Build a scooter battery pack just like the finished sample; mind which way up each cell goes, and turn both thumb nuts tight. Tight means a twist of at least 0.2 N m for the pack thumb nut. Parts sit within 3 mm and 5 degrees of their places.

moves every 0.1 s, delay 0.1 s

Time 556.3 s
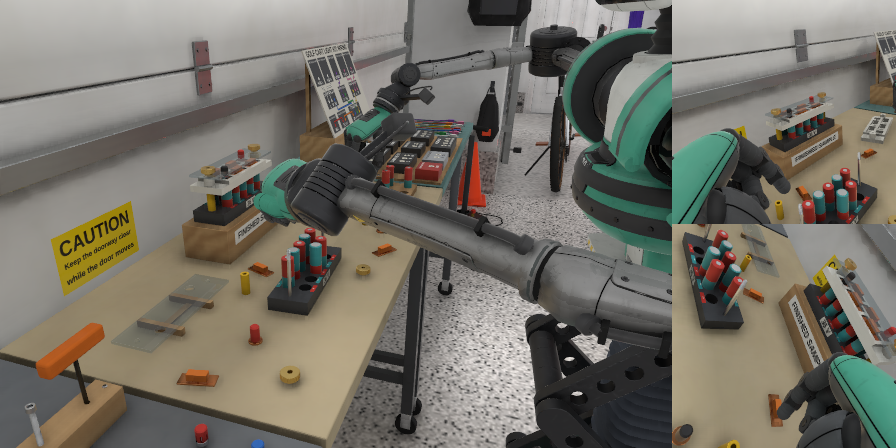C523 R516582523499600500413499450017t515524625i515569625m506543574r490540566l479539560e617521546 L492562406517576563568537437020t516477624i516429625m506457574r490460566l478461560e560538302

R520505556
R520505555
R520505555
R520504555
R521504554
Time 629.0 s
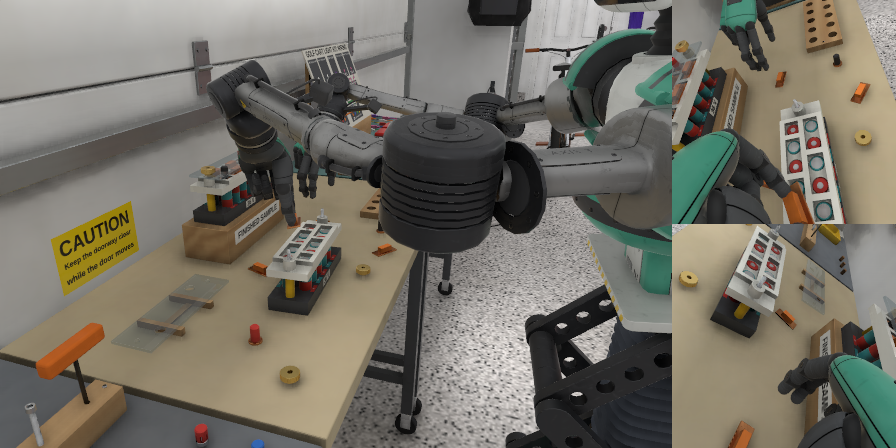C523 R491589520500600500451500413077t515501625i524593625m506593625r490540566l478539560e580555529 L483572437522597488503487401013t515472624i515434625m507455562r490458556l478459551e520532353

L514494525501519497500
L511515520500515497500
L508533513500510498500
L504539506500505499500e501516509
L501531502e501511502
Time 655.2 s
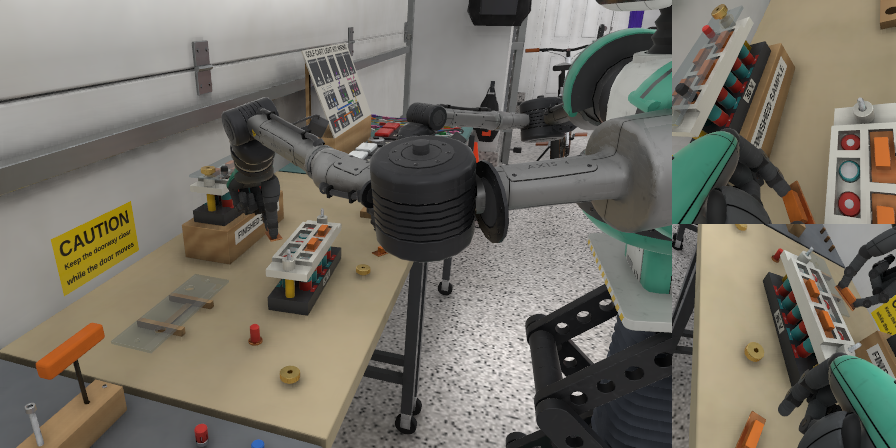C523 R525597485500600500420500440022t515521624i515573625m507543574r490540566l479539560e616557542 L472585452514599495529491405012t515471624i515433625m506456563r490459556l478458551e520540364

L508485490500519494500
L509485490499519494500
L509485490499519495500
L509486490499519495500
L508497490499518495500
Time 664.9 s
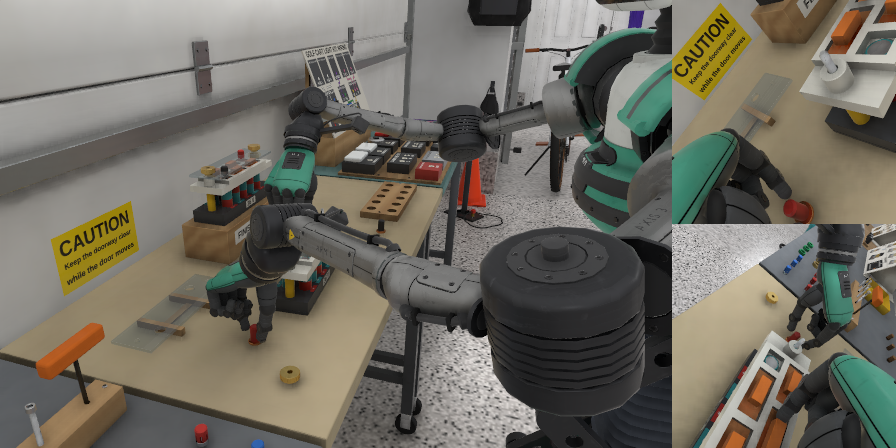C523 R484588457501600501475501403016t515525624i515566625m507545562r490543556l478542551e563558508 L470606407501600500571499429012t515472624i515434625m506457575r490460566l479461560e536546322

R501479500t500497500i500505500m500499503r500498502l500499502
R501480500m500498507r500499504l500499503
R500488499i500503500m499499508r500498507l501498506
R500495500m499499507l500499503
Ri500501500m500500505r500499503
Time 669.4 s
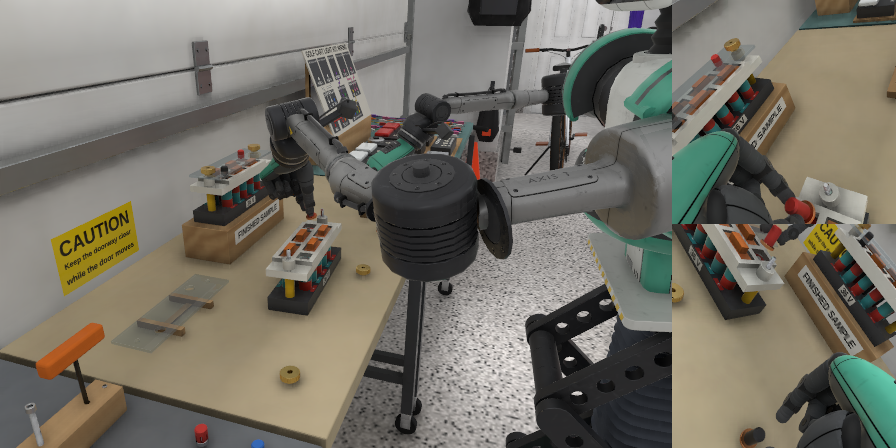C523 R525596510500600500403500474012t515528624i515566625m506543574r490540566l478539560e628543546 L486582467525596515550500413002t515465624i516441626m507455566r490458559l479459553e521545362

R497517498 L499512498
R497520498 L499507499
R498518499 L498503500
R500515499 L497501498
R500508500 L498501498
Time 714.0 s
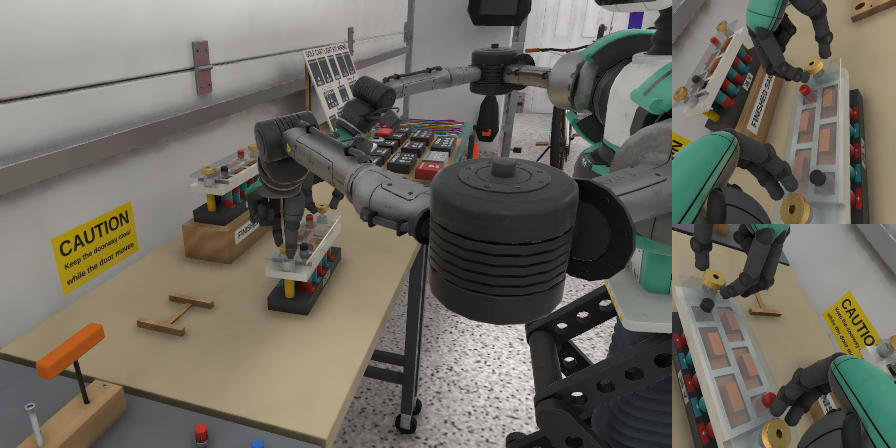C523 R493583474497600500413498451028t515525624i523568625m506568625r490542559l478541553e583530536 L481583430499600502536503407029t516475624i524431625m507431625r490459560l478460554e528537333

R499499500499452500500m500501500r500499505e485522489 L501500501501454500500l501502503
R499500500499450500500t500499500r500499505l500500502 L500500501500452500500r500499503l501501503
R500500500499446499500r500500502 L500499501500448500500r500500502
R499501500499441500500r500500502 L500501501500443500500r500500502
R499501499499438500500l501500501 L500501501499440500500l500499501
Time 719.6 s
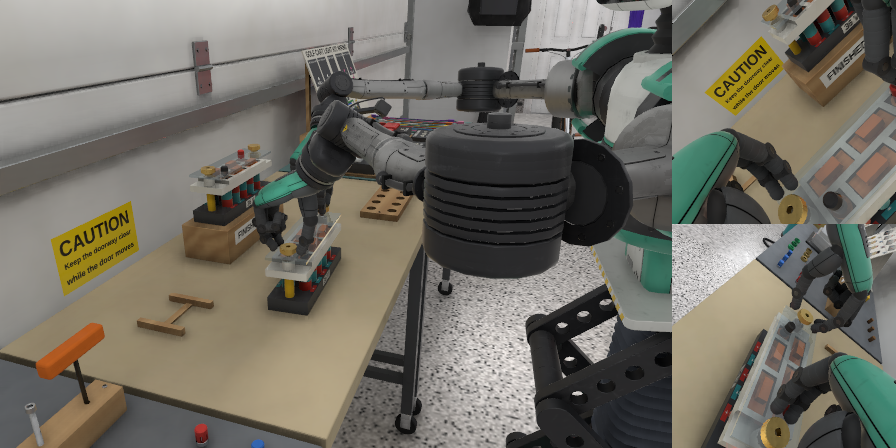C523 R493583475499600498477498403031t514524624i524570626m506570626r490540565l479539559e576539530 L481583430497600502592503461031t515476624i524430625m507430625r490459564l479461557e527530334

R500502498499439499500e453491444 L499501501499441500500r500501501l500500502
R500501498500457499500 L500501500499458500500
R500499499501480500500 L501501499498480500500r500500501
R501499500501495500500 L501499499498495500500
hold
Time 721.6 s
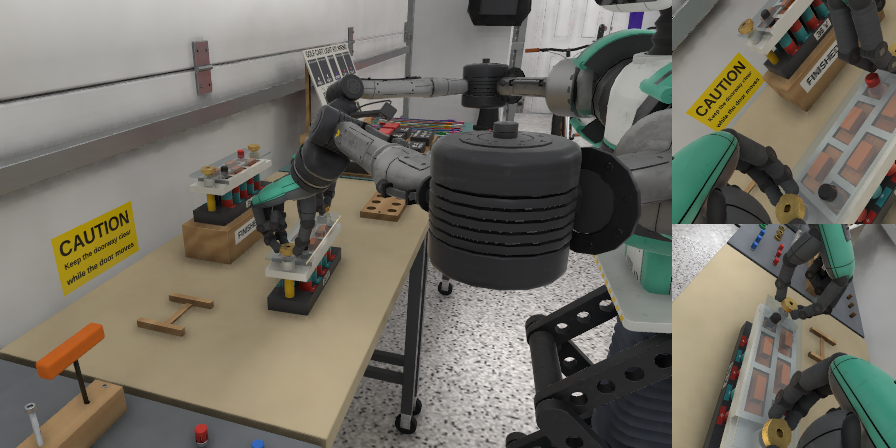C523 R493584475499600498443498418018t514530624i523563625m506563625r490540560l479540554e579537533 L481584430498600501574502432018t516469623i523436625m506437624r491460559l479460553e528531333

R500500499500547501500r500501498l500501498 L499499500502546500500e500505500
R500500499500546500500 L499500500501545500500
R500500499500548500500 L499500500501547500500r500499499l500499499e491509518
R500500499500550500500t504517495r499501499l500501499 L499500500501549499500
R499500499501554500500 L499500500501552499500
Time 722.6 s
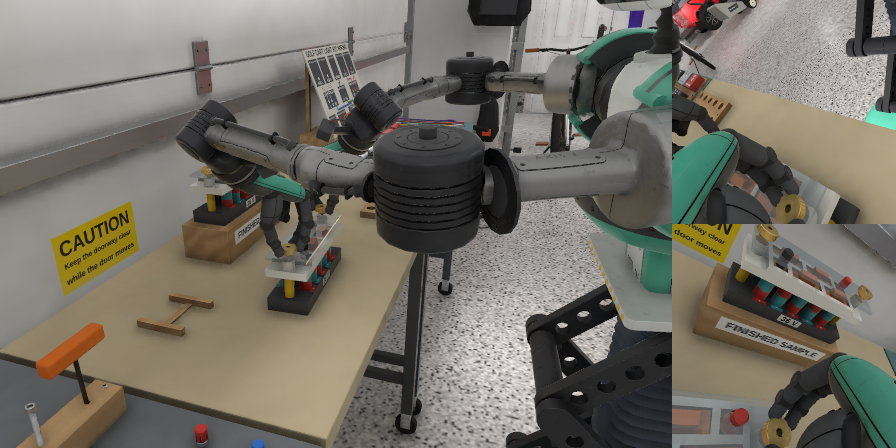C523 R493584474498600502433497574018t514531624i523563625m506563625r490543556l478542551e567533523 L481584430503600502421504439018t516469624i523437625m506437625r490457556l478459551e520536359

hold
Lt498486496
Li500507498m501506498
Lt498485495
Rt503516495m500493497 Lt499489496i500505498m500505498
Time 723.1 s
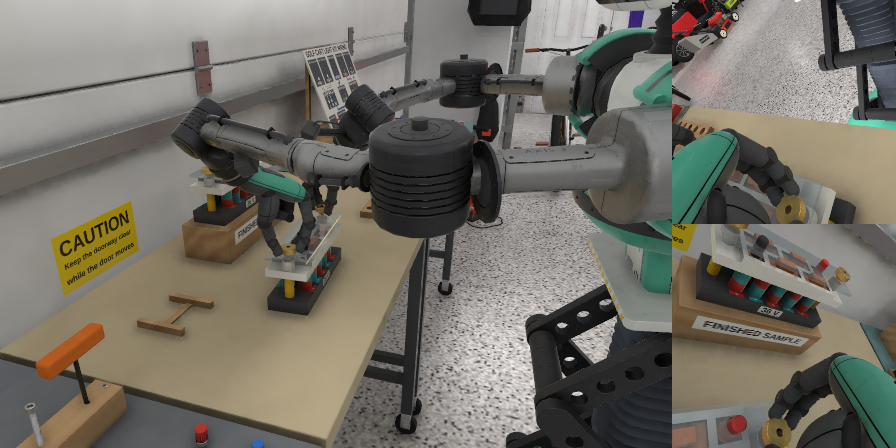C523 R493584474498600503441496580018t514530624i523563625m506563625r490543556l478542551e564534519 L481584430503600502415504448018t515470624i524437625m506437625r490457556l478459551e519536367

R500499500500501500500t501507498i500496499m500497499 Lt500495499i499502500m499502499
R500498501500500500500t500499500i500501500m500501500 L500498501t501500500i499499500m499500500
R500497501500483500500t500499500e510495513 L500497501500484501500t501501500i499498500m500499500e500497478
R500498501500460500500t500499500i499502500m500502500 L500498500500461501500t500501500i500498500m500498500
R501498500500444500500t500499500i500502500m500502500 L500499498500445500500t500501500i500498500m500497500
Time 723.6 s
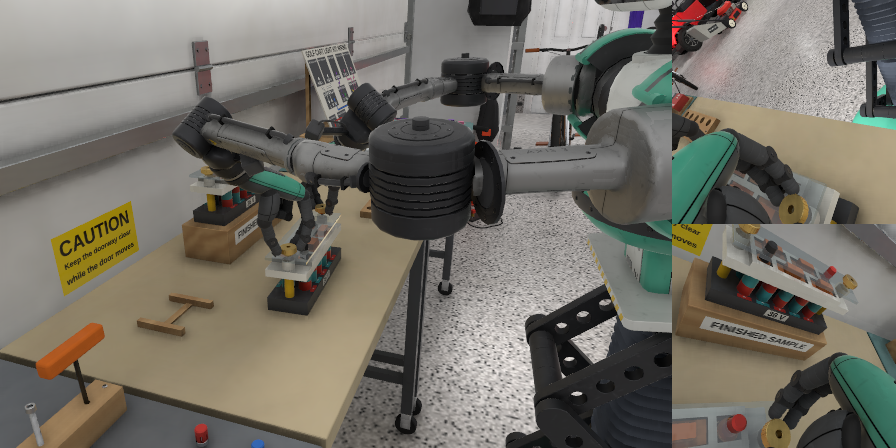C523 R493583474498600503430496571022t514527625i524564625m506565625r490543556l478542551e565533520 L481583430502600502423503437022t515472624i524435625m506436625r490457556l478459551e519536365

R501498500500439500500t500498500i500504500m500504500e541497537 L501499498501441500500t500503500i500497500m500496500e515497435
R501499501499441500500t500495500i500504500m500504500r500498503l501498502 L501498500501443500500t500504500i500495500m500496500r500502504l500500503
R501499501499444500500t500496500r500497504l500499503e531497522 L501499500501446500500t500503500r500501504l500501503
R500499501499448500500t500498500i500502500r500499505l501498506 L501500501501449500500i500498500r500502507l501502506
R499498501499451501500r500499503e511499507 L500499500501452501500l500501504
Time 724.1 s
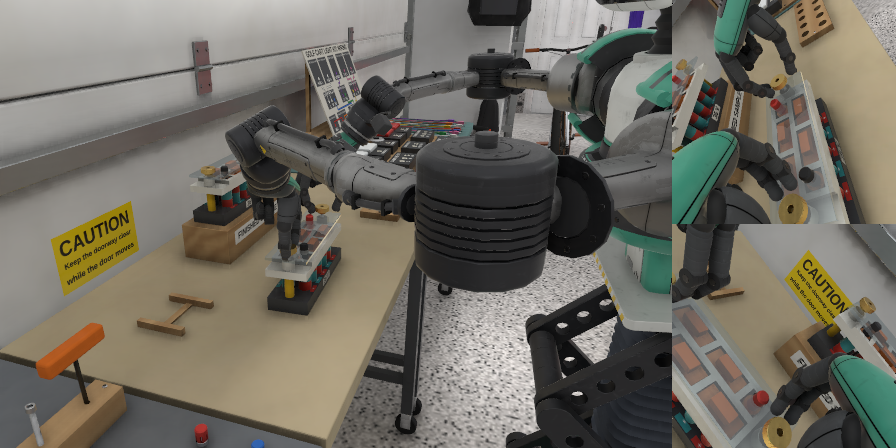C523 R493583474498600501402498481031t514523625i523569625m506569625r490541559l478540554e581532535 L481583430500600502507502400031t514476624i524430625m506431625r490458559l478459554e526533337

R499499500498453501500r500500502l500500503 L501500500501455501500m501500500r500500504l500500503
R499499501498453501500r500500502l500500502 L501500500501455501500r500500502l500500502e503497494
R499499500499452500500t501500500r500500502l500500502 L501499501500454500500r500500502
R499500500499450500500r500500502 L500499501500451500500
R499499499499445500500r500500502 L499499501500447501500r500500502l501500501
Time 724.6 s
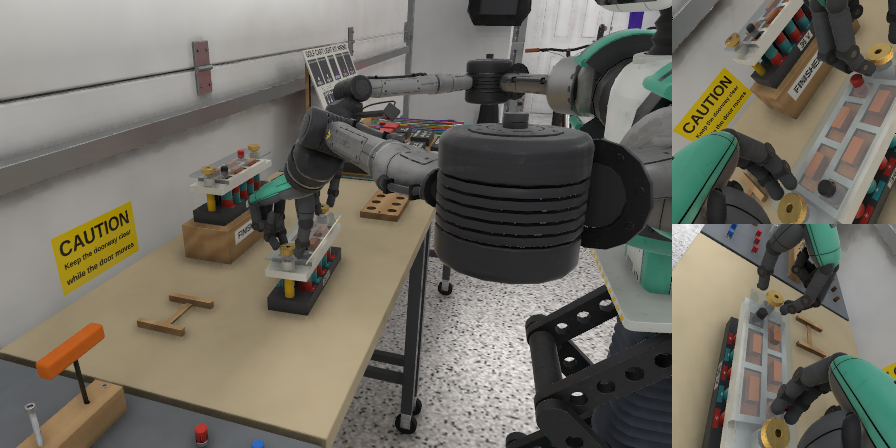C523 R493583474498600498446498416031t515523625i523570625m506570625r490541563l478539559e581535535 L481583430498600502576503435031t515476624i524430625m507431625r490459565l478460558e528529331

R500500500499441500500r500500502 L499500501500443501500
R500501499500438500500r500500502 L499501501499440501500
R500502499500443499500 L500502500499444500500l500501501
R500501499500463499500 L501501500499464500500r500501500
Le497498515
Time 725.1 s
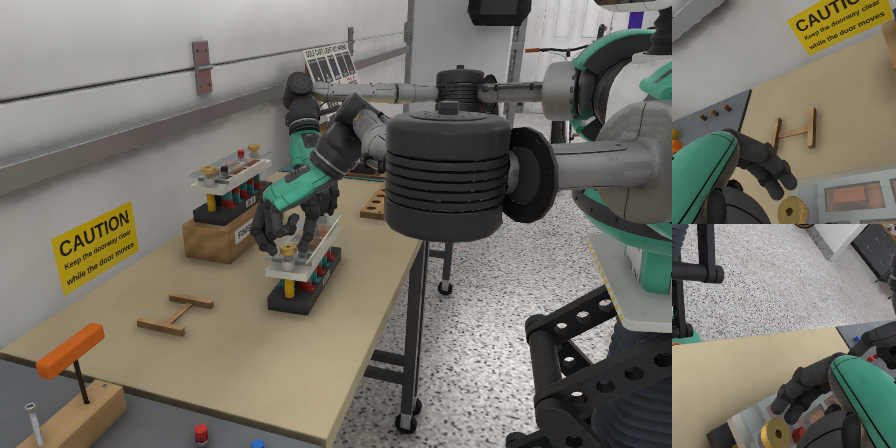C523 R493584474501600496539496408031t515523625i523570625m506570625r490540566l479539559e562539515 L481584430497600501597503523031t515476624i524430625m507431625r490459566l479461559e521530349

hold
hold
R500500500 L501501500499500500500
hold
Rt500505500i500497500m500497500 Lt500497500i500503500m500503500
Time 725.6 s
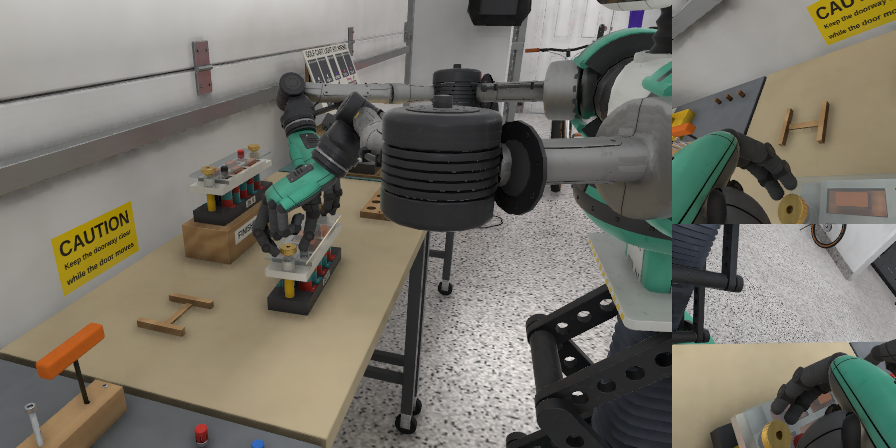C523 R493584474502600497544496410031t515523625i523570625m506570625r490540566l479539559e559538511 L481584430496600499596504528031t515476624i524430625m507431625r490460566l479461560e521530353

R501500500500502500500t500506500i500491500m500491500 L500500500500502500500t500491500i500509500m500508500
R501500500t500506500i500490500m500495500 L501500500500503500500t501498500i500501500m500501500
R501500501500502500500t500501500i500495500m500495500 Lt501493498i500502499m499502499r500499498l500499499
R500500500t501504499i500499499m500498499 Lt501488496i499503498m499503498r500500497l501500497
Rt501511497i499497498m500495498r500500498l500500499 Lt501484495i499507498m499506497r500500497
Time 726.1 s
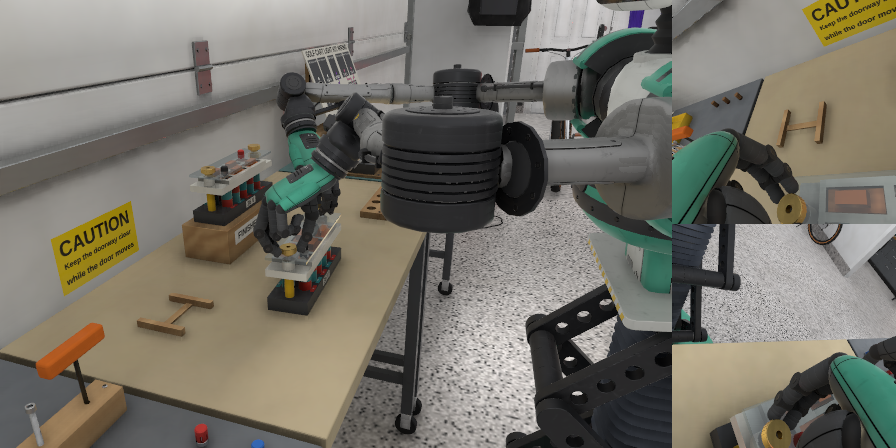C523 R493584474501600497542496409021t515527625i524563626m506563626r490540566l479539559e559538511 L481584430496600499597504526022t515472624i524434625m506434625r490460565l479461559e521530352

R500500500500505500500t502518495i499493498m500493497r500500497l501500497 L499499500500505500500m500505498r500500497l501500497
R500500500501525500500t502518495i499492498m500492497e518501527 L499499499500525500500t501485496m500505499r500500497l501500497
R500500500501547500500i499492498m500491497r500500497 L499499499500545500500r500500497
R501499500500559500500t502517495r500500497l501500498e546500552 L499499499500557500500r500500497l500500498e516499452
R501499500499560501500l500500498 L499499499500559500500m500505498r500500497l500500498
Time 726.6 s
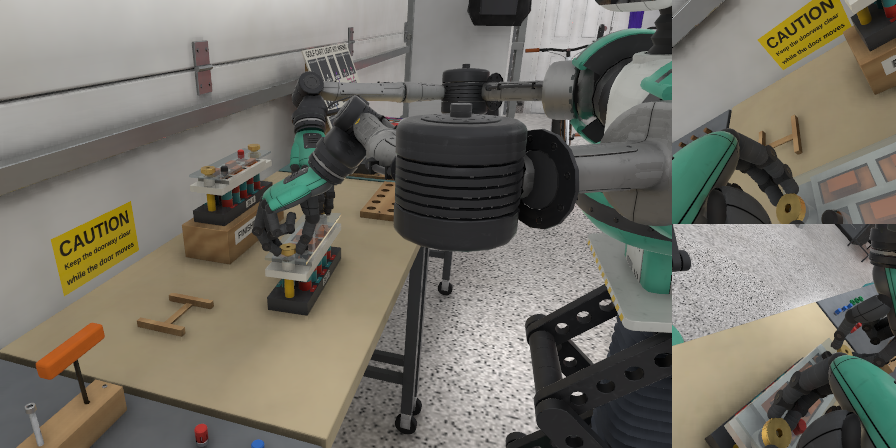C523 R493584475500600498502498400018t515530624i524562625m507563625r490540562l479539556e566539520 L481584430497600500599503486019t515470624i523436624m506436624r491460561l480461555e523530344

R501500500499556501500i498492497m499491496r500500497l500500498 L499500499501555500500l500500498e515497468
R500500500499552501500l500500498 L499500499501551500500
R500500500499549501500 L499499500501548500500r499499498l500499499
R500500500500547501500r500501498l500501498 L499500500502546500500
R501500500500546500500 L499499501502545500500
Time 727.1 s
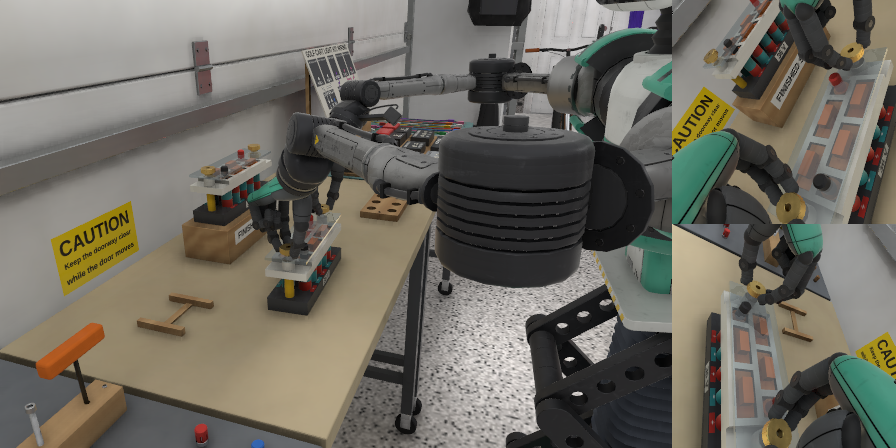C523 R493584475498600498422497438018t515530624i523563625m506562625r490540559l479540553e583535536 L481584430498600501551502414019t516469624i523435625m506436624r490460557l479460552e528529331

R501500499500548500500 L499499501501546500500i499506498r500498499l500499499e492521516
R500500499500551500500r499501498l500501499 L499499501500549500500
R500500500500555501500 L500500501500553499500
R500500500500558500500 L500499501501557499500
R500500500501560500500r500502499l500501499e461501467 L500500501501560499500
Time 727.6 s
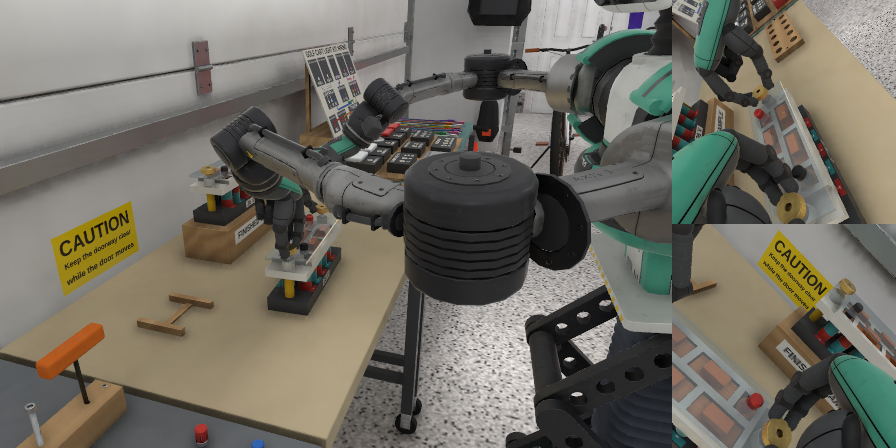C523 R493584474496600500402497519018t515530624i523563625m506563625r490542556l478541551e579533534 L481584430501600502470502405019t516469624i523435624m506436624r490458556l478459551e524538340

R499500500501561500500 L500500501500560499500e488493571
R500499500501547500500 L501499502500546500500
R501499500501525499500 L502499501499524500500
L502499501
hold
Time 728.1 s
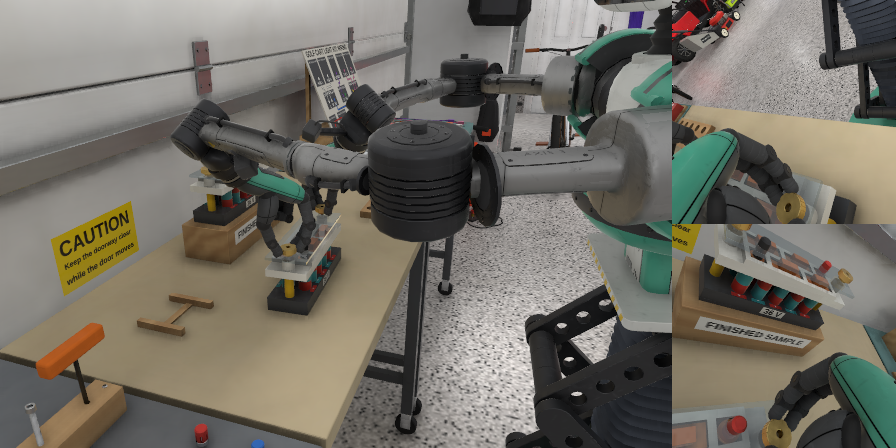C523 R493584474497600502440497580018t515529624i523562625m506562625r490543556l478542551e564534519 L481584430503600502415504448019t516469624i523435624m506436624r490458556l478459551e519537366

hold
Lt499487496r500499499l500499500
hold
hold
hold
R501498500t501512497i499494499m500494498 L501498501t500490497i500504499m500504499
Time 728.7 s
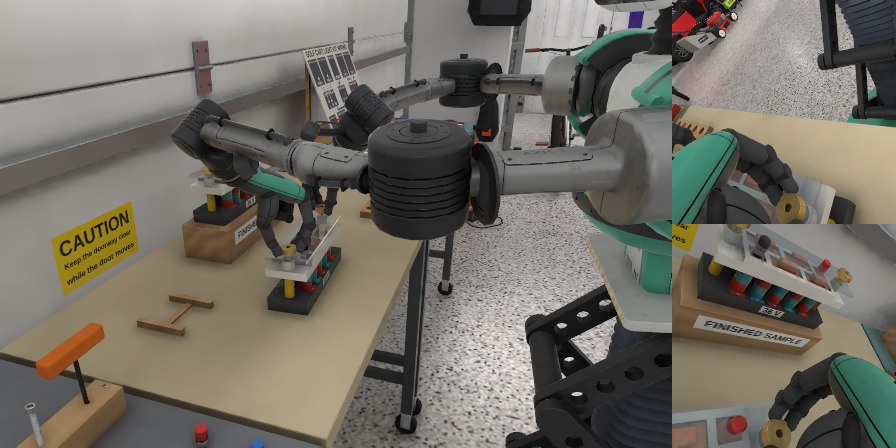C523 R493584474498600503440497580018t515529624i523562625m506562625r490543556l478542551e564534519 L481584430503600502415503448019t515469624i523435624m506436624r490457556l478458551e519537367

R501496500500496500500t500504499i500498499m500498499 L501496501500496500500t500497500i500501500m500501500
R501496500500477500500t500499500i500501500m500501500 L501497501500477500500t500501500i500499500m500499500
R501497500500455500500t500499500m500501500e530495532 L501497500500456500500t500501500i500498500m500499500e505503445
R502498500500442500500t500498500i500502500m500502500 L501498499500444500500t500501500i500498500m500497500
R502498500499440500500t499498500i500503500m500502500 L502498499500441500500t500502500i500498500m500497500
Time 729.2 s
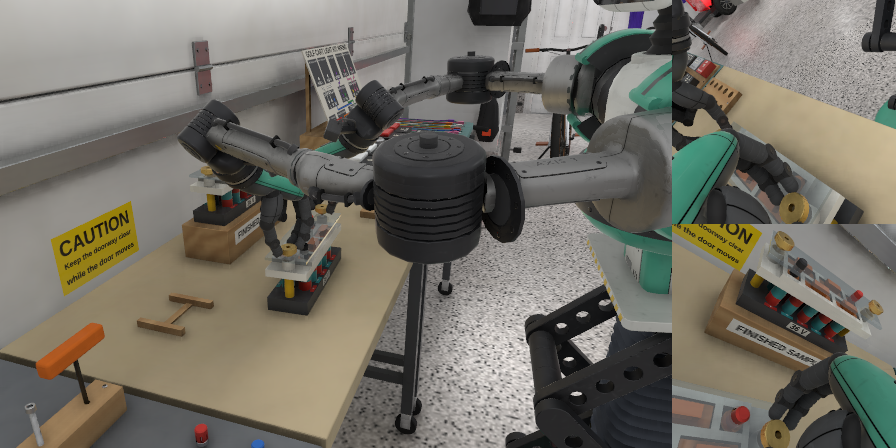C523 R493583474498600502414497550022t515527625i523564625m506564625r490543556l478542551e569533525 L480584430502600502441503420022t515472624i524434625m506435624r490457556l478458551e520537357

R502499501499443501500t499496500i500505500m500505500r500499502l500499501e536500527 L502499500501444500500e517493447
R501499501499446501500t500497500i500505500m500505500r500498504l500499503e527495519 L501499500501447500500i500501500
R500500501499449501500i500503500m500505499r500496505l501498506 L501499500501451501500
R499499501498452500500m500502500r500498506l501499504 L501500500501454501500t500501500r500501501l500500501
R499500501498454500500m501500500r500500504 L501500500501455501500t500502500i500499500m500499500r500501502l500500502
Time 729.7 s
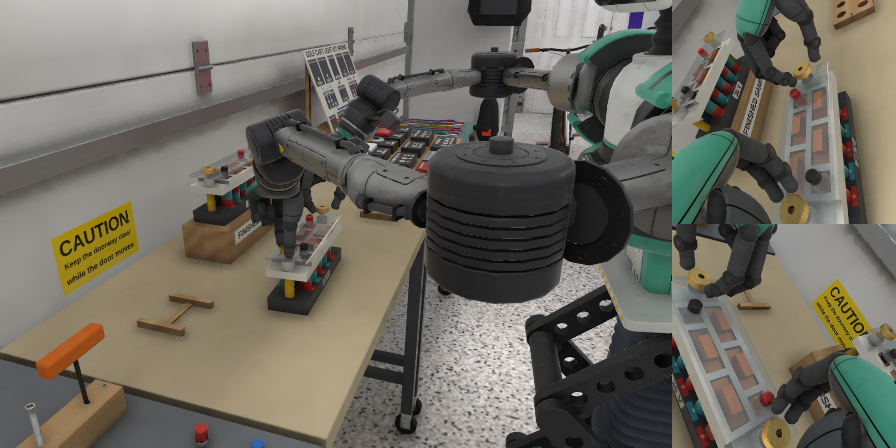C523 R493583474497600500408497460031t515524625i524570625m506571625r490540560l478540555e583532536 L481583430499600502528503404026t515473624i524433625m506432624r490457556l478458551e527533333

R499499501499453500500m500499500r500501503l501498503 L501500500500455500500i500498501m500498501r500502506l501502505
R499500501499452500500m500499500r500500502 L500499501500453500500t500502500i500497501r500501504l500501503
R499500500499449500500r500500502 L500499501500450500500l501502505
R499500500499445500500r500500502l500500501 L499499501500446501500r500500502l501501504
R500501499500440500500l500501501 L499500501499442501500l501501503
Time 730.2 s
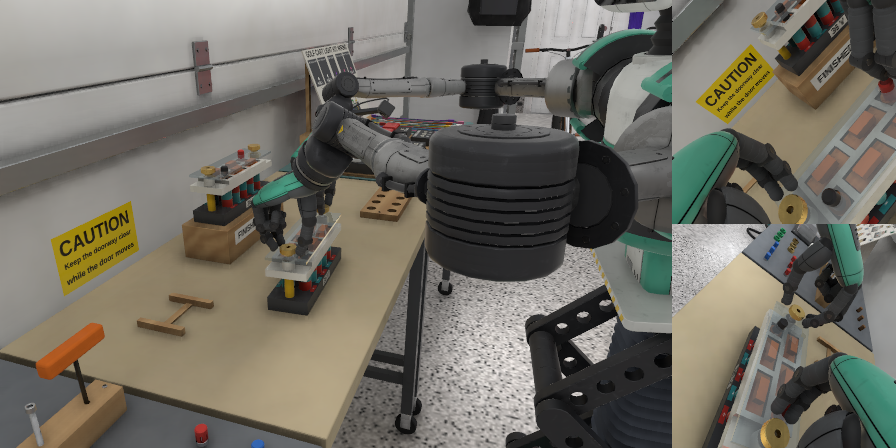C523 R493583475499600497468497405031t515524625i524570625m506570625r490540565l479538558e577537532 L481583430498600502589503454030t515476624i524431626m506431625r490459561l478460557e527530333

R500502499500438499500e452497447 L499502500499440501500r500500502l500500502e482500551
R500502499500449499500 L500502500499450500500r500500502
R500500499500471499500 L501501500499472500500
L501500500499490500500r500500502
hold
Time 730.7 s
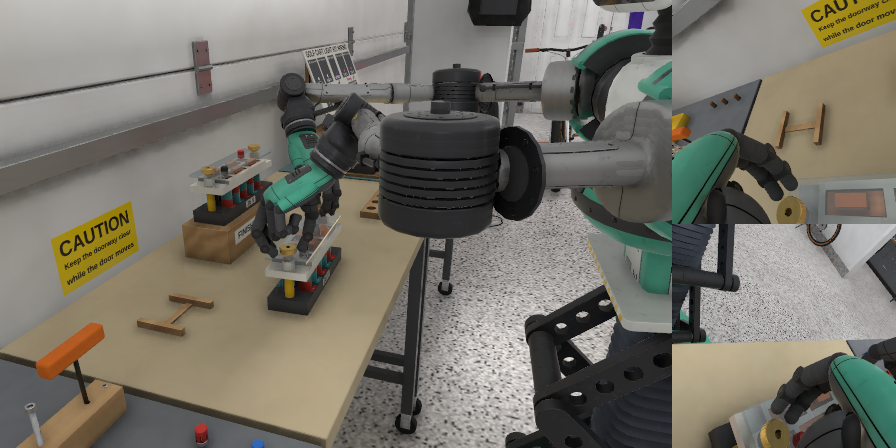C523 R493584474501600496543496410031t515524625i524570625m506570625r490540566l479539559e559538512 L481584430497600500596503526030t515476624i524431626m506431625r490459564l478461559e521530352

R501499500
Rt500503500i500499500m500498500 Lt500498500i500503500m501502500r500501501
R500500500501502500500t500506500i500493500m500492500 L500501499499501500500t500493500i500506500m501505500
R500500500501503500500i500489500m500490500 L500501499499503500500t500490500m500505500
Rt500503500i500496500m500495500 Lt500496500i500506500m500505500
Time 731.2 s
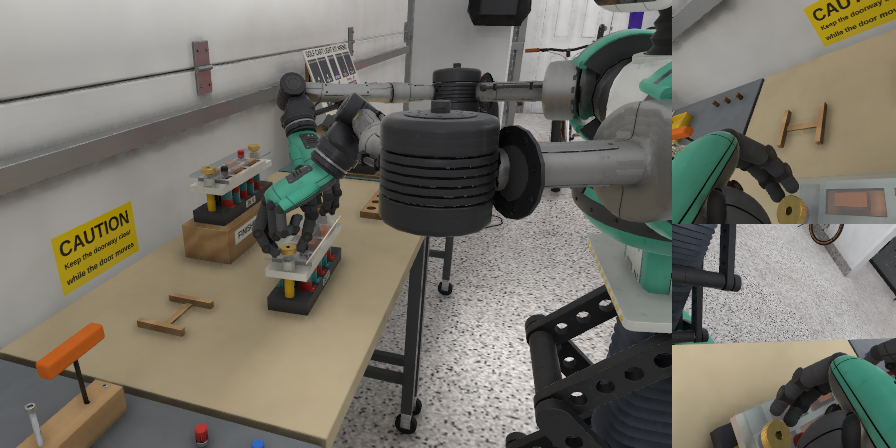C523 R493584474502600497542497409024t515527625i524566625m506565625r490540566l479539559e559538512 L481584430496600499596504526024t515473624i524434626m507434625r490460566l478461559e521530353

Rt500500499i500495500m500500499 Lt500502500i500505500m500505500
Rt501508498i500499499m500497498 Lt500497499i500502499m500501499
R500500500500503500500t501514496i499495498m500494497r500500497l500500498 L500500500500503499500t501489497i499504498m500503498r500500499l501500499
R500500501500521500500t501517496i499494498m500492498l501500497 L501500500500520499500t501481495i499506498m499505498r500500497l501500497
R501500500500543501500t501513497i499495499m500494498r500500497e533504542 L500500499501541500500t502480494i499507498m499507498e511498461
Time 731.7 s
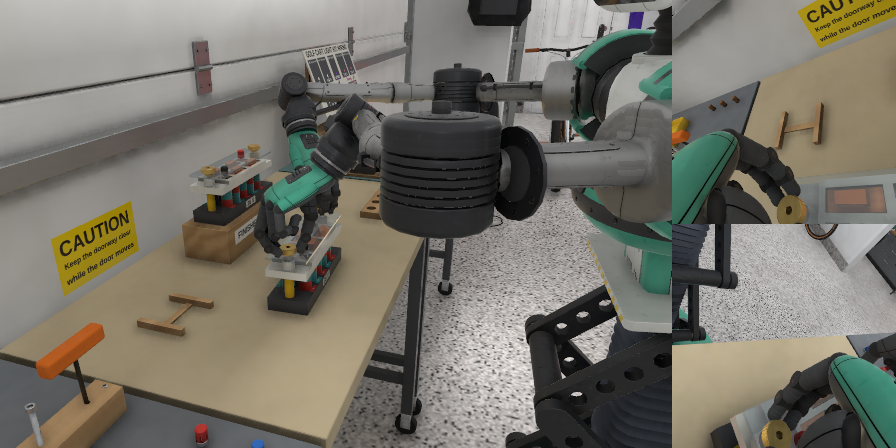C523 R493584474502600498538497408019t515528624i524562625m506563625r490541564l479539558e560538512 L481584430497600499598503521019t515472624i524438625m506437625r490460565l479461559e521530352

R501499500500557501500m500493498r500500497l501501497 L500499498501555500500r500500497
R501500500499560501500t502513496i498493498m499492497r500500497 L500499498500558500500m500506497r500500497l500500498
R501500500499556500500t503515495i498492497m499491496l500500498e540492535 L500500499501555500500t500483495i498508497l500500498e515501467
R501500500499552501500t503516495m499490496r500500497l500500498 L500500499501551500500i498509497r500500497l500499498e511496478
R501500500499549501500l500500498 L499499499501548500500r500500497l501499498
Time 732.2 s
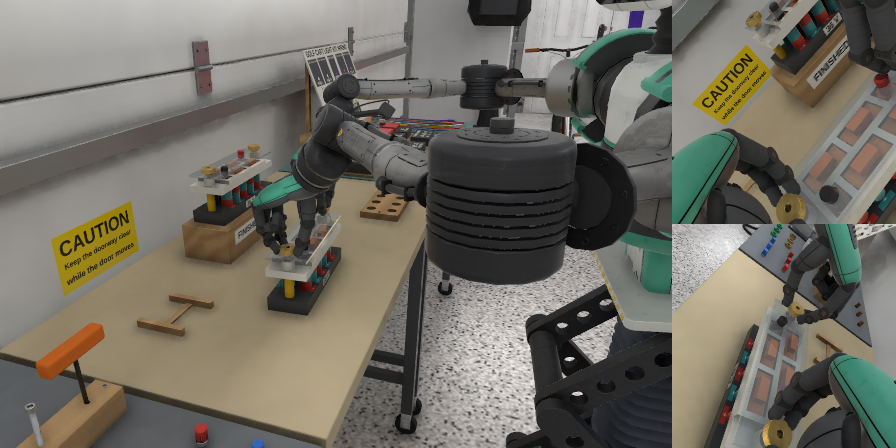C523 R493584474499600498449498414018t514530624i523562625m506563625r490540560l479540554e578538532 L481584430498600501578503437018t516470624i524437625m506437625r491460561l479460555e527530334

R501499500499548501500m500491497r500501497l500501498 L499499499501546500500
R501500500500547500500 L499500500501546500500t499484495r500499498l500499498
R501500500501548500500e497498498 L499500500501547500500e493509513
R500500500501549500500m500490496r499501499l500501499 L499499500501548499500
R500500500500552500500 L499499500501550499500r499499499l500499498
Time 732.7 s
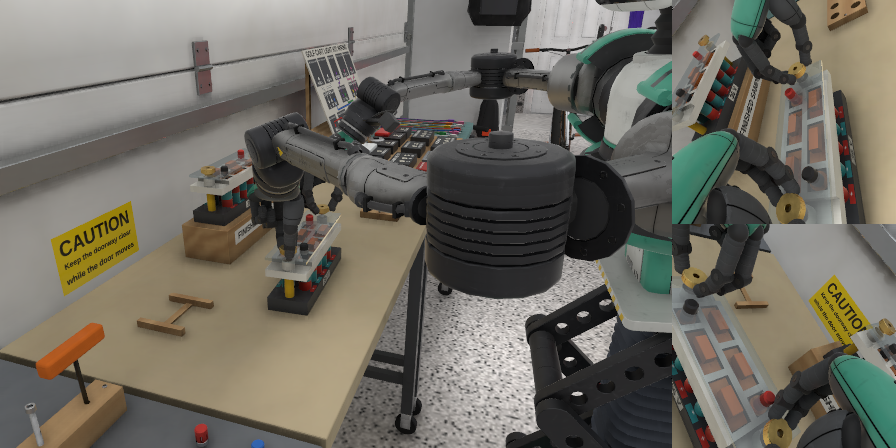C523 R493584474497600499402497479018t514531624i523563625m506564626r490541557l479541552e584532536 L481584430499600503509503400018t516469624i524437625m506437625r491459558l479459552e527532333

R500500500501556500500e469499478 L499500500500555499500
R500500500501560500500i499491497r500501499 L499500501500558500500e483504559
R500500500501561500500 L500500501500559500500r500499499
R501499500501551500500 L500499501500549499500
R501499500502529500500 L501499501500528499500
